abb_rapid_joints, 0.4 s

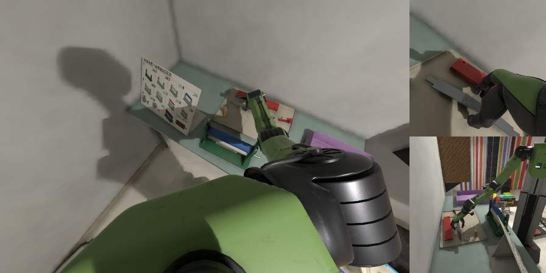R joints 26 25 52 -49 39, 578 -461 28, 1 0 -100, 72 -70 1, 48, tips 15 16 124, 23 78 125, 6 80 125, -10 40 66. Torso joints 779. Base. Camera 109 -19 753, 42 -13 -90, -29 -96 0
MoveAbsJ [25.5,25.1,51.6,-48.5,39.3], vmax, fine, tool0;
g_MoveTo 48.0;
Set_thumb [15.1,15.8,124.3];
Set_index [23.4,78.0,125.3];
Set_middle [5.9,79.6,125.1];
Set_ring [-9.7,40.1,66.2];
Set_torso [779.3];
Set_base [0.0,0.0,0.0];

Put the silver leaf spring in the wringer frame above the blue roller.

MoveAbsJ [26.2,24.8,48.9,-46.5,39.1], vmax, fine, tool0;
g_MoveTo 43.9;
Set_thumb [15.1,16.2,124.4];
Set_index [23.4,77.7,125.3];
Set_middle [5.9,77.3,125.1];
Set_ring [-10.0,40.2,66.0];
